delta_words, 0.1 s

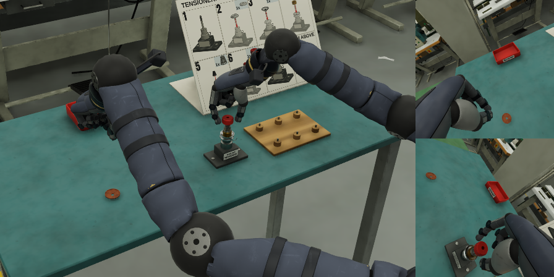R 65 740 1130, 0 100 0, -92 0 39, 12, tips 2 27 125, 29 65 126, 7 44 71, -9 41 64, -21 41 57. L -175 669 960, 13 98 12, 67 1 -74, 0, tips 15 -40 124, 17 -51 125, 7 -44 68, -10 -41 61, -22 -40 55. Base. Camera 852, 1 58 82, 100 -3 0

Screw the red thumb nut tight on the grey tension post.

R right 0 close 9t499508500i501494499m500500500r500500500l500500500 L right 0 open 1t501496499i501504499m500500500r500500501l500500500 B500500500
